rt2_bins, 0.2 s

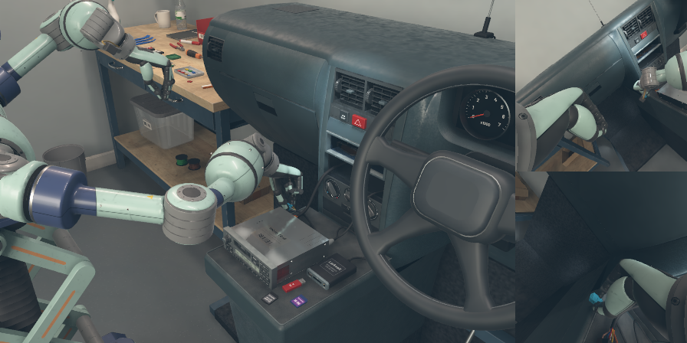R 692 -291 21, 3 -26 -96, 99 11 0, 2, tips 15 33 125, 16 57 126, 7 44 65, -10 41 57. L 477 -44 310, 10 -4 -99, -98 17 -10, 0, tips 14 -45 123, 19 -52 126, 5 -49 125, -12 -51 122. Camera 0 -1102 713, 51 71 -49, 80 -60 -2

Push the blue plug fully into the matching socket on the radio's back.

0 127 126 133 130 129 154 255 128 128 128 128 128 128 128 129 127 128 129 127 133 126 121 127 123 116 255 127 131 130 129 126 129 128 127 128 128 128 128
